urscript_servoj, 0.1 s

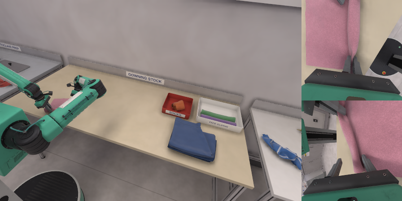R joints 100 17 -117 78 -39 91 -52, 536 -55 50, -65 7 -76, 75 22 -62, 64. L joints 115 34 -126 129 -99 49 20, 457 96 26, 17 -21 -96, -95 -29 -10, 8. Torso joints 534. Base. Camera -225 -852 901, 76 18 -62, 28 -96 7
servoj([1.7534, 0.2890, -2.0382, 1.3551, -0.6890, 1.5877, -0.9040]) # right
rq_move(106) # right
servoj([2.0099, 0.5961, -2.2046, 2.2522, -1.7206, 0.8493, 0.3554]) # left
rq_move(237) # left
set_torso([0.534])
set_base([0.000, 0.000, 0.0000])

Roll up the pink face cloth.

servoj([1.8060, 0.3226, -2.0427, 1.4359, -0.7359, 1.4800, -0.8990]) # right
servoj([1.9712, 0.6363, -2.1677, 2.1492, -1.4203, 0.8507, 0.0835]) # left
rq_move(239) # left
set_base([0.000, 0.000, 0.0004])
